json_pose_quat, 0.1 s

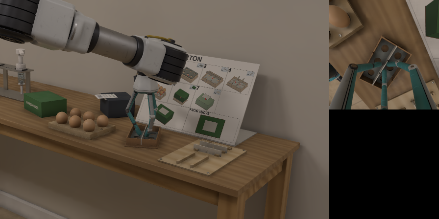R 637 -164 27, 0 -1 -100, 42 -91 1, 18, tips 0 -16 199, 13 8 199, -13 8 199. Base. Camera -710 -970 553, 85 46 -27, 49 -87 5
{"arm": {"position": [0.637, -0.164, 0.027], "rotation": [0.006, 0.977, 0.215, -0.003], "gripper": 0.018, "thumb": [0.000, -0.016, 0.199], "index": [0.013, 0.008, 0.199], "middle": [-0.013, 0.008, 0.199]}, "base": [0.000, 0.000, 0.000]}

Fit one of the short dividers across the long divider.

{"arm": {"position": [0.637, -0.168, 0.048], "rotation": [0.005, 0.975, 0.223, -0.003], "thumb": [0.000, -0.016, 0.200], "index": [0.014, 0.008, 0.199]}}
